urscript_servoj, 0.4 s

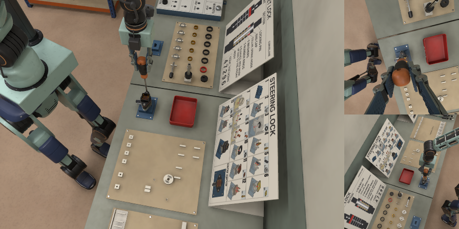R joints -16 14 20 115 -6 52 107, 372 225 1046, 0 0 -100, 93 36 0, 31. Torso joints 398. Base. Camera 762 -244 1768, -24 42 -87, 87 50 0
servoj([-0.2731, 0.2402, 0.3465, 2.0124, -0.1008, 0.9060, 1.8703])
rq_move(198)
set_torso([0.398])
set_base([0.000, 0.000, 0.0000])

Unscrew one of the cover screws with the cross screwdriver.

servoj([-0.1571, 0.2582, 0.4741, 2.0106, -0.1447, 0.9077, 0.9847])
rq_move(215)
